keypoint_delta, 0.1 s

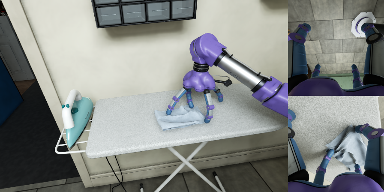R 197 457 617, -6 100 -4, -95 -6 -32, 195, tips 0 -139 160, 90 0 179, 0 128 169, -23 0 178. L -191 277 -96, 0 100 0, 65 0 76, 195, tips 0 110 179, 110 0 179, 0 -110 179, -110 0 179. Camera 1357, -4 52 85, 100 7 0

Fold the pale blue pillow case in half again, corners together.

R500492500501500498501500498t500500500i500500500m500500500r498500501 L500500500
